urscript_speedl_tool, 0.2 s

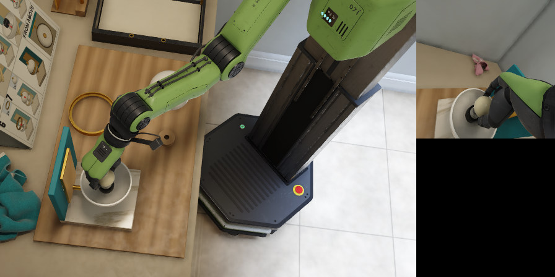R -80 1174 408, 0 100 0, -69 0 -72, 24, tips 10 19 125, 20 70 125, 7 45 69, -10 42 62. Base. Camera 1357, 14 90 41, 99 -15 0

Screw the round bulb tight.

speedl(in_tool([0.000, 0.000, 0.000, 0.00, 0.00, 0.00]), a=5)
rq_move(229)
set_thumb([-0.007, -0.053, 0.007])
set_index([-0.014, 0.048, 0.011])
set_middle([0.000, 0.000, 0.000])
set_ring([0.000, 0.000, 0.000])
set_base([0.000, 0.000, 0.00])
